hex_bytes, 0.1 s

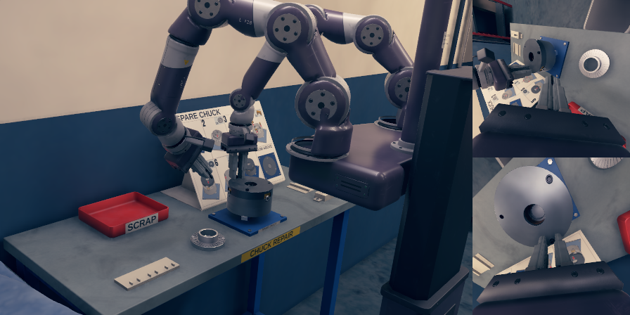R 38 493 1388, 0 100 0, -90 0 -45, 17. L -50 425 1203, 47 71 53, -47 71 -53, 4. Base. Camera 616, 2 30 95, 100 -7 0

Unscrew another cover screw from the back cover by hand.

8008008007F97F7AADD08800800800800800800FFF800800800
